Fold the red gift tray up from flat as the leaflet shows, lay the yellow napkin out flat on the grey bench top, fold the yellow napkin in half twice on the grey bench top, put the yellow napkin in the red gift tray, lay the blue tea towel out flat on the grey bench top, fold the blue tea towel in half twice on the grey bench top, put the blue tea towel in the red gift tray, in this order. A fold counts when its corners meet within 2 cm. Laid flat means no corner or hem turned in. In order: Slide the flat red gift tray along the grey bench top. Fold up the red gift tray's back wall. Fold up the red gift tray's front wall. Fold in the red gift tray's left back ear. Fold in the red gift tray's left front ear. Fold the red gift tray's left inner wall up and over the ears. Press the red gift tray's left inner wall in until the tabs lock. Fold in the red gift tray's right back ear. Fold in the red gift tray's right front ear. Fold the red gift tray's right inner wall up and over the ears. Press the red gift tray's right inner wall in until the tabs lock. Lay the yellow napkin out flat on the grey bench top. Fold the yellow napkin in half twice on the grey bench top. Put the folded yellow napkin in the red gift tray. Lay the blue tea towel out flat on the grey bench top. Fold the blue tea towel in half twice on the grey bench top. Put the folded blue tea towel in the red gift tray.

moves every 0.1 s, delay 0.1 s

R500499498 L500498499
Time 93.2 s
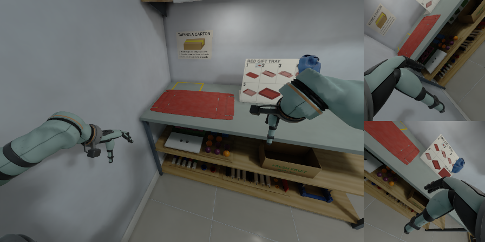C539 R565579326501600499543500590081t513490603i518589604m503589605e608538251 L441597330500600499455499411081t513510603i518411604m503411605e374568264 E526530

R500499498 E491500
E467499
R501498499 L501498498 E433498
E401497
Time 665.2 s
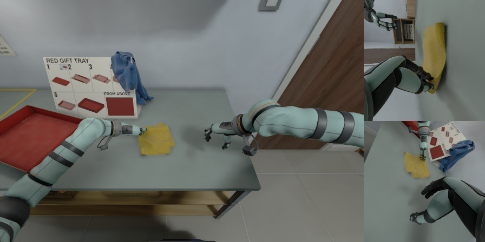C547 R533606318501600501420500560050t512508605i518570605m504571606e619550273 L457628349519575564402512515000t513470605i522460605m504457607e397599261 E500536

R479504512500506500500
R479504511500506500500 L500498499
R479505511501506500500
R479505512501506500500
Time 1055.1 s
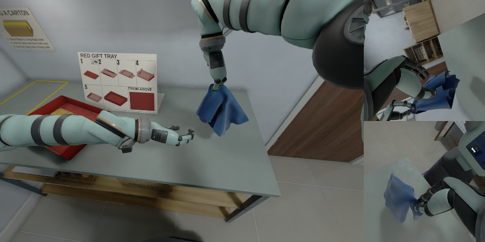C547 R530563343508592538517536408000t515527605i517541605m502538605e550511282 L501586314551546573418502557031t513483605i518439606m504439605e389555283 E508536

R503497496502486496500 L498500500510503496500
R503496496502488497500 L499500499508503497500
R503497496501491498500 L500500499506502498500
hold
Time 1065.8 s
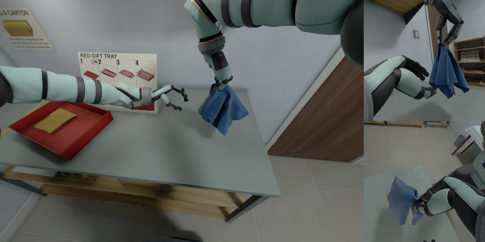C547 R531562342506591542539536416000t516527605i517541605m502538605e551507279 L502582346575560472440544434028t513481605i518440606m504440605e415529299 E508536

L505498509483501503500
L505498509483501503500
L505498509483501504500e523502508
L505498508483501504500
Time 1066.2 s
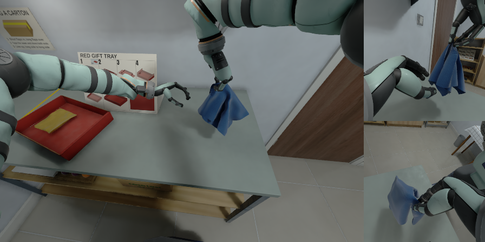C547 R531562342506591542539536416000t516527605i517541605m502538605e551507279 L504582351571554455437522426028t513481605i518440606m504440605e425527302 E508536

L506499508483501503500e519512508
L506500509483501503500
L506501508483501503500e520518508
L507500507483501503500
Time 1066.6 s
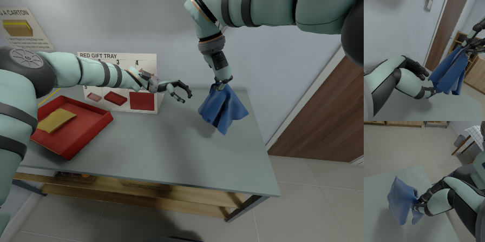C547 R531562342506591542539536416000t516527605i517541605m502538605e551506279 L506582354568545442435501424028t513481605i518440606m504440605e431530304 E508536

L508501504484500503500e519521506
L510501500486500503500
L511502494492500502500e508514503
L513504489
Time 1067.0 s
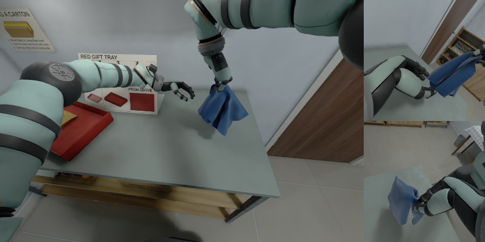C547 R531563343506591542539536416000t516527605i517541605m502538605e551507279 L509583357565532431434480428028t513481605i518440606m504440605e439538307 E508536

L508501493
L503499497
hold
hold
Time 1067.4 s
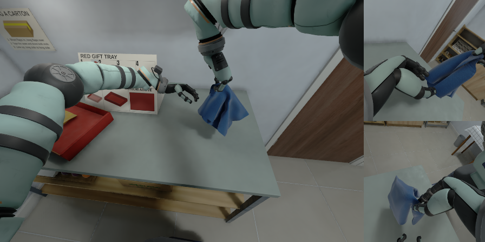C547 R531563342505591542539536416000t516527605i517541605m502538605e551507279 L513584355565531431434478428028t513481605i518440606m504440605e438538307 E508536

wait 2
L500498498
hold
L500498498
hold
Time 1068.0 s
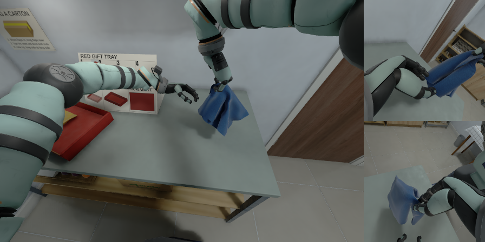C547 R531563342505591541539536416000t516527605i517541605m502538605e551507279 L512584355565531431434478428028t513481605i518440606m504440605e438538307 E508536

hold
hold
hold
hold
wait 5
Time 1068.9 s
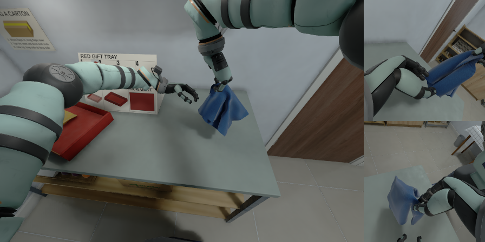C547 R531563342505591542539536416000t516527605i517541605m502538605e551507279 L512584355565531431434478428028t513481605i518440606m504440605e438538307 E508536

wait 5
Lt500499500i500502500
L504500496t500497499i500503499
L507501494t500492499i500506499m500502500
L508500493t500499500i500501500
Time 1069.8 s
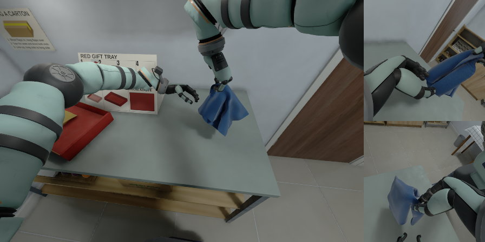C547 R531563342505591541539536416000t516527605i517541605m502538605e551507279 L514585354565531431434478428024t513478604i518443605m504440605e438538307 E508536

L508500493
L508500494
L508500493
L507500493i500499500
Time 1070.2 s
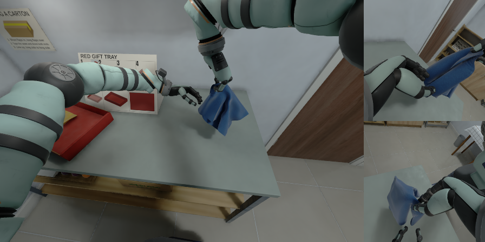C547 R531563342505591542539536416000t516527605i517541605m502538605e551507279 L517586352565531431434478428024t513478605i518443605m504442605e439537307 E508536

L505500494
L504500494
L504500494
L504500495
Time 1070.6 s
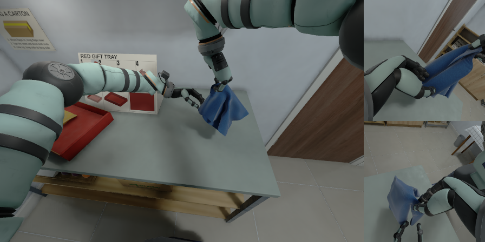C547 R531563342505591542539536416000t516527605i517541605m502538605e551507279 L519586349565531431434478428024t513479605i518442605m504442605e439537307 E508536

L504501494
L505501494
L505500495
hold
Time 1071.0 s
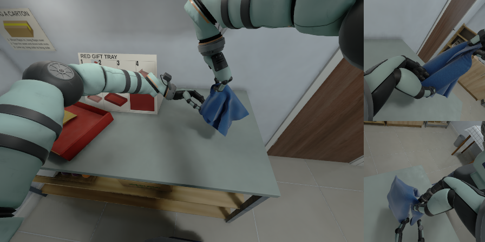C547 R531563342505591542539536416000t516527605i517541605m502538605e551507279 L521588348565531431434478428024t513479605i518442605m504442605e439537307 E508536

hold
hold
hold
hold
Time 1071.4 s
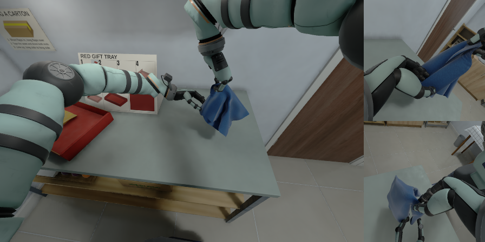C547 R531563342505591542539536416000t516527605i517541605m502538605e551507279 L521588348565531431434478428024t513479605i518442605m504442605e439537307 E508536

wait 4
L502497498t500498500i500502500m500501500
L503496497t500495500i500506500m500505500
L502496497
Lt500495500i500506500m500505500
L500498499t500495500i500506500m500505500
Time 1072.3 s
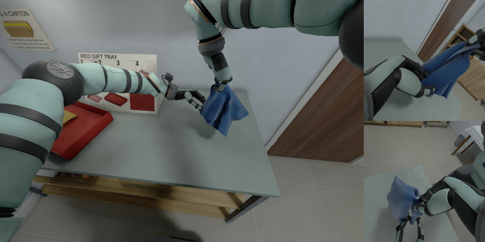C547 R531563342505591542539536416000t516527605i517541605m502538605e551507279 L522587347565531431434478428016t513475605i518447606m504446605e439536307 E508536

Lt500495500i500506500m500505500
Lt500495500i500506500m500505500
Lt500495500i500506500m500505500
Lt500495500i500506499m500505500
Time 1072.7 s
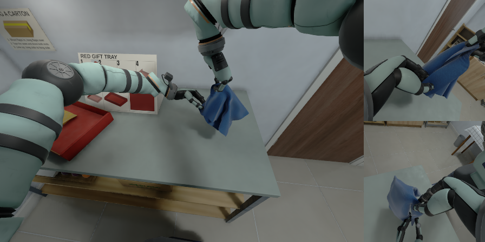C547 R531563342505591541539536416000t516527605i517541605m502538605e551507279 L522587347565531431434478428004t513469605i518454606m504452605e439536307 E508536

Lt500495500i500507498m500505500
Lt500493500i500507498m500505500
Lt500497499m500506499
Li499502499m500507499
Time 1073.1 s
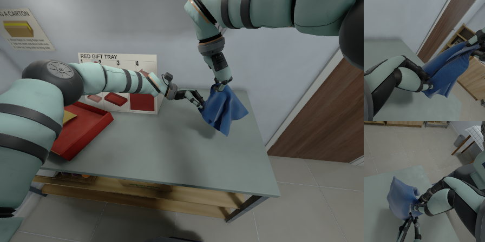C547 R531563342505591542539536416000t516527605i517541605m502538605e551507279 L522587347565531431434478428001t513469606i518456606m504455606e439536307 E508536

Lt500487497i499507498m500505498
Lt501479494i498510496m500506497
Lt502472491i498513494m501507496
Lt502472490i498515493
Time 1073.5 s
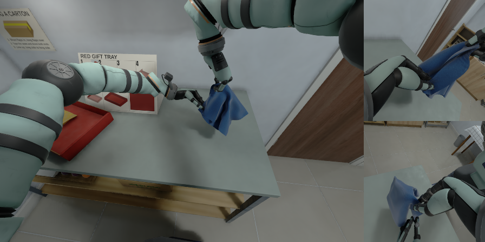C547 R531563342505591542539536416000t516527605i517541605m502538605e551507279 L522587347565531431434478428000t513469607i518457606m503458606e439536307 E508536

Lm501508496
hold
Li498517493
hold
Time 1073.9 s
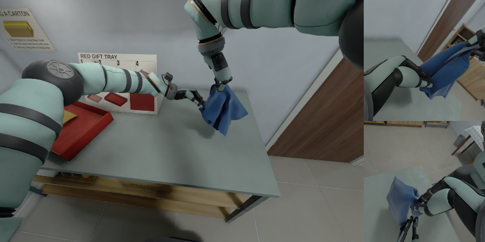C547 R531563342505591542539536416000t516527605i517541605m502538605e551507279 L522587347565531431434478428000t513467606i518456606m503458606e439536307 E508536

hold
hold
hold
hold
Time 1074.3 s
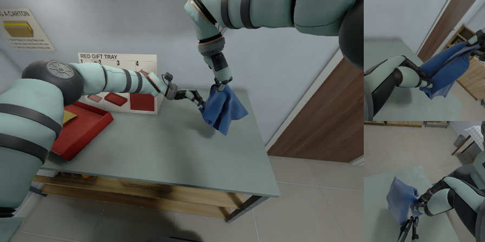C547 R531563342505591542539536416000t516527605i517541605m502538605e551507279 L522587347565531431434478428000t513467606i517456606m502459606e439536307 E508536

hold
hold
hold
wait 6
R502500498500502501500 L499496498502499501500
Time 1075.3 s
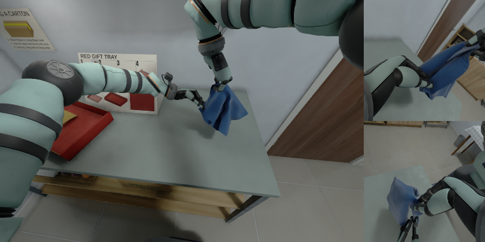C547 R531563342505591542539536416000t516527605i517541605m502538605e551507279 L522587347565531431434478428000t513467606i517456606m502459606e439536307 E508536

R503501498500505503500 L497493497505497503500
R504501498500507504500 L494489497507495506500
R505501497499509504500 L492486497509494508500
R505502497499510504500 L492486496510494509500
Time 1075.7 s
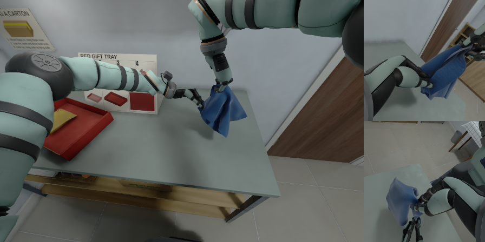C547 R532564342505591541532537413000t516527605i517541605m502538605e553507280 L520585347566539436438480424000t513467606i517456606m502459606e436531305 E508536

R505503498499511505500 L492486496511494509500
R506503498500511505500 L492487497511494509500
R505503498500510505500 L493487496510494508500
R505503497499510505500 L493486496510493508500
